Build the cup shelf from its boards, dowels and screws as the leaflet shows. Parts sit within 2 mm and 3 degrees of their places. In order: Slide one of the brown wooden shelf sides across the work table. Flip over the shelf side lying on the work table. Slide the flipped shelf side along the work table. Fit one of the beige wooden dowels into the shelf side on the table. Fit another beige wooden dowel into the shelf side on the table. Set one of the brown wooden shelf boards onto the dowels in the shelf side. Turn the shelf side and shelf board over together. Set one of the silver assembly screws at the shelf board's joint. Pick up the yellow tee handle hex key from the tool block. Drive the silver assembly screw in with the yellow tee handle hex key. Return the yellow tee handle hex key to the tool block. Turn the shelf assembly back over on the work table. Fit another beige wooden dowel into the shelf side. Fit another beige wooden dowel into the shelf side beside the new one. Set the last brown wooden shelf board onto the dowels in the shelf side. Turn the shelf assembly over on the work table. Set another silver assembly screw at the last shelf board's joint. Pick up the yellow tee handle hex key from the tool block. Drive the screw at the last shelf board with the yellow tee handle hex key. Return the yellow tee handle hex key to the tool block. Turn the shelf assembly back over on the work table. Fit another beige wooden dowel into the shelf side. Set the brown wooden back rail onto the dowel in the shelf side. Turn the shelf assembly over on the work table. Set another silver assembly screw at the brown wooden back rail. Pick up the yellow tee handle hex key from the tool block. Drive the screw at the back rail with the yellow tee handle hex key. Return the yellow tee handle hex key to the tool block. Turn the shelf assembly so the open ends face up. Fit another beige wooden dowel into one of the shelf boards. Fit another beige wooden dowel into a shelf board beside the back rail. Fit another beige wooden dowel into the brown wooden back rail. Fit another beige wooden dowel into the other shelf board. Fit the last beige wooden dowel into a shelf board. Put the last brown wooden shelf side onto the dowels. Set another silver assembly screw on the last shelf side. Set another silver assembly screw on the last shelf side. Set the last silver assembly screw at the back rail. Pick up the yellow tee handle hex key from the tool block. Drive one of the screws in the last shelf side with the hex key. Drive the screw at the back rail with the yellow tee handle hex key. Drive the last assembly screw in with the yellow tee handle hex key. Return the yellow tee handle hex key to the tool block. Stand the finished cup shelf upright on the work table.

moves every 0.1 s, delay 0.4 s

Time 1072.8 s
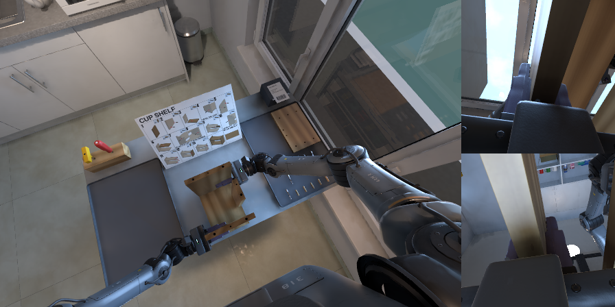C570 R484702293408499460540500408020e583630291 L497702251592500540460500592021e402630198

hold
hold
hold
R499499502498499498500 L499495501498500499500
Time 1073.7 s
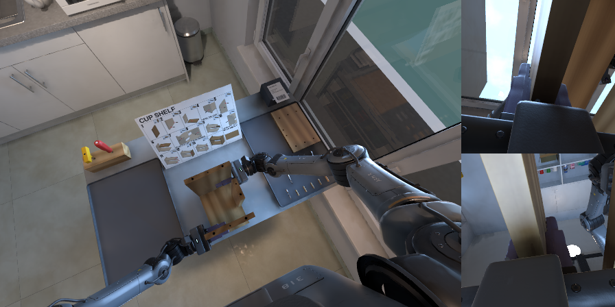C570 R484702294408500460540498408020e583630291 L497701251591500540460502591021e402630198

R496497502484500492500 L493471507484500493500
R497498501485500492500 L494474508485500493500
R498501500485500492500 L494477509485500493500
R499503499484500492500 L493478510484500493500
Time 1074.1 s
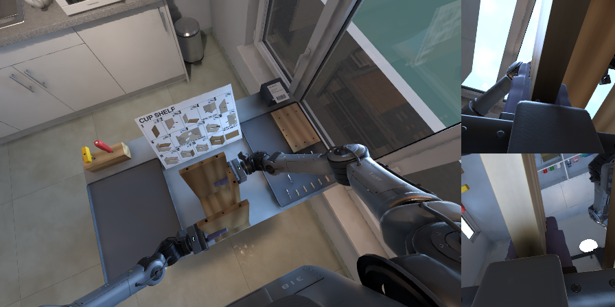C570 R482700294409500460540479411020e583629292 L496691253591500541460521589021e396624196

R498504498484500492500 L492480511484500493500
R499504498484500492500 L491481511484500492500
R500505497485500492500 L492484512485500493500
R500507497485500493500 L492488512485500493500
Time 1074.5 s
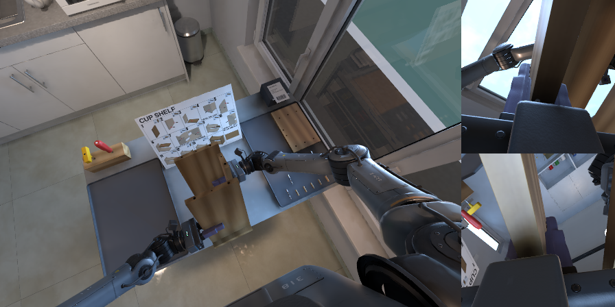C570 R481700294408500460536453419020e583630291 L493680256591500540464547580021e390618194

R500510496485500493500 L491491513485500493500
R499510496484500492500 L491492514484500493500
R500510495484500492500 L491493516484500493500
R501510495484500492500 L490495516484500493500
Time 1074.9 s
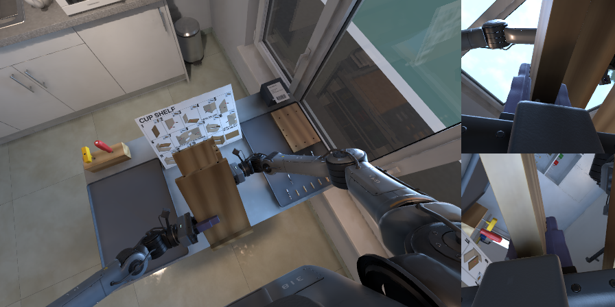C570 R481703293408500460529430435020e582632289 L489672261592500540471570565021e387614193

R501509494484500492500 L490496516484500493500
R501507494485500492500 L491496515485500493500
R501506494485500492500 L490497516485500493500
R500505493484500492500 L490498517484500493500
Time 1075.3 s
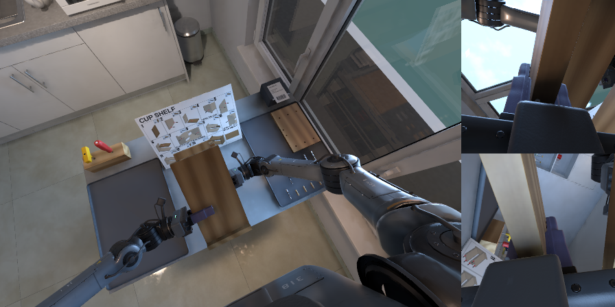C570 R481708290408499460520413455020e578635286 L485669268592501540480587545021e386613193

R500504492484500492500 L489499518483500493500
R501503492484500492500 L489500517484500493500
R501502492484500492500 L490500517484499493500
R501500493485500492500 L490500517485499493500
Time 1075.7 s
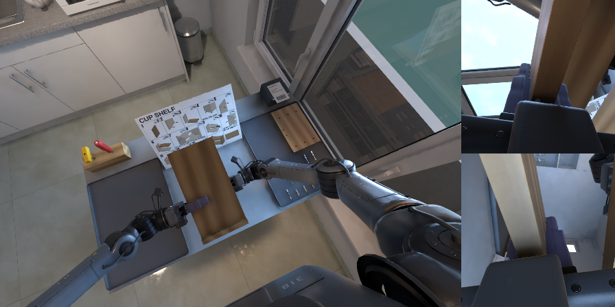C570 R481712286408500460510403479020e575637283 L481668275592500540490597521021e387614195

R500499493485500492500 L490502517485500493500
R501498493484500492500e501503494 L490503518484500493500
R501496492484500492500 L490502517484500493500
R500492493485500493500 L490499516485500494500
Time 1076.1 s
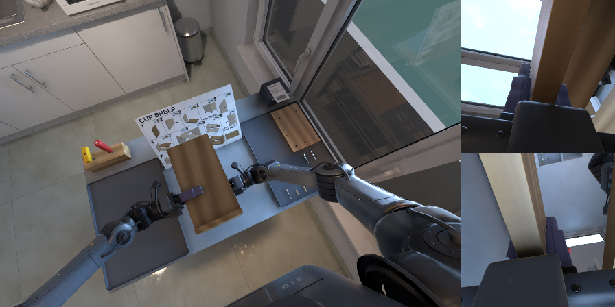C570 R482713282408499460499400505020e575638281 L476669282592501540501600495021e388615198

R500486493485500493500 L491496516485500494500
R500480494484500492500e526499495 L491493517484500493500
R500475494484500492500 L491491517483500493500
R500473495484500492500 L491491516484500493500
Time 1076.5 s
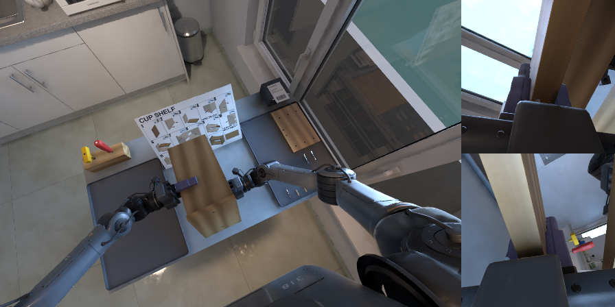C570 R482713278408500460487405530020e576639279 L472670289592500540513595470021e390617201

R500475495485500493500 L491494514484499493500
R499478496485500493500 L492498512485499494500
R498481497485500493500 L492501512485500494500
R498483498484500493500 L492504512484500494500
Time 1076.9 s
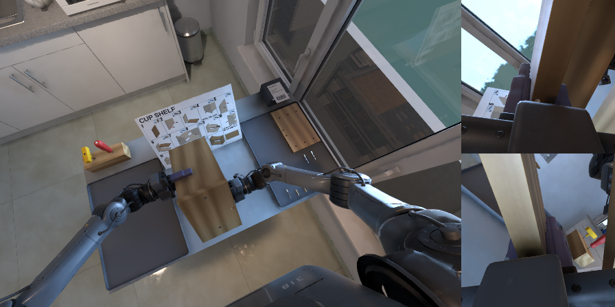C570 R482705275408500460477418553020e586639276 L468668296592500539522582447021e391618204

R498484498484500493500 L493506511484500494500
R498485498485500493500 L494508510485500494500
R498488499485501493500 L494512510485500493500
R497492500484500492500 L493517510484500493500
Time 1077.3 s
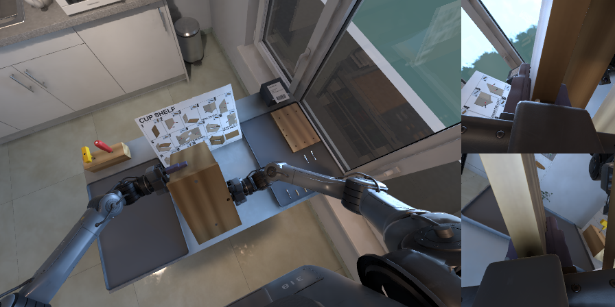C570 R482696272408501460469437571020e594639271 L464667302592500540531563429021e393619208

R496496501484500492500 L493522509484500493500
R496499502484500492500 L494526508484500493500
R496500502485500493500 L495527506485500494500
R496500503487500494500 L496524505487500495500
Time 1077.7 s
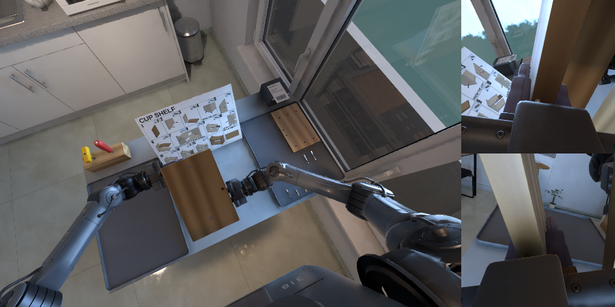C570 R482690271408500460463460584020e597640268 L461672306592500540536540416021e396621213

R496500503491500495500 L497518504490500497500
R497500503494500496500 L498511503494500498500
L499505501497500500500
hold
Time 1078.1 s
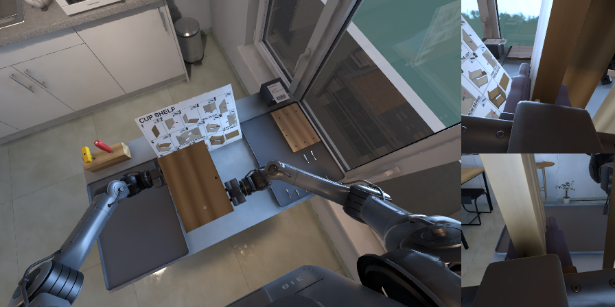C570 R480689271408500460460487591020e594641266 L458683309592499540540513409021e404624222

hold
hold
R499500502 L500501501
R499501502 L500502502500501500500
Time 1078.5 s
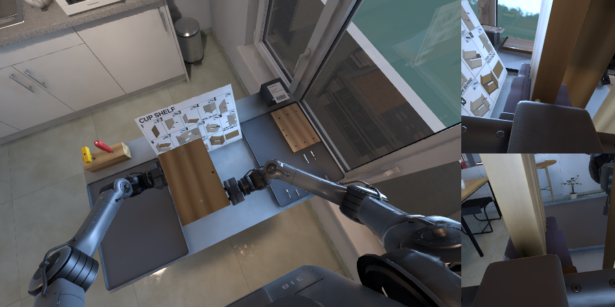C570 R479690272409500460460499591020e593641266 L457689310592500540540500408021e409625228

R499503502501501498500 L500504502
R499504501 L500505502
R499504501 L500504502
R499502501 L499502502
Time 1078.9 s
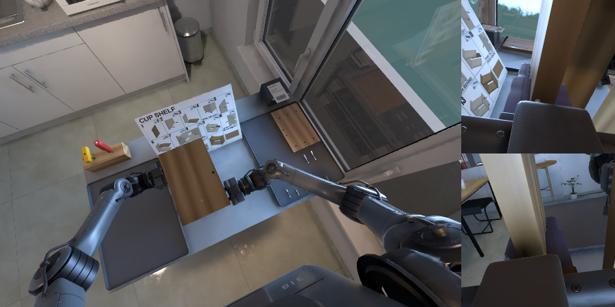C570 R479690272409500460460500591020e593641266 L457690310592500540540500408021e409625228

R499501501 L499501502
L499502502
R500501501 L499502502
R500501501 L499501502500500501500
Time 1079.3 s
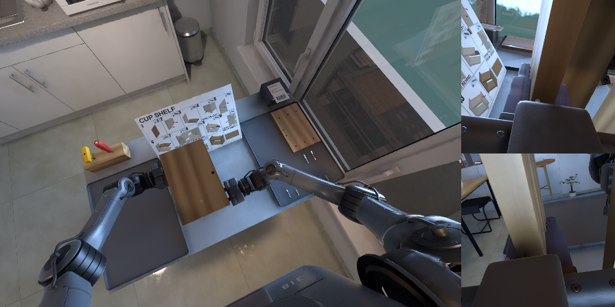C570 R479692272408500460460500592020e592642266 L457692311592499539539500408021e413625231

L498501502
R500501500 L499502501
R500502500
hold
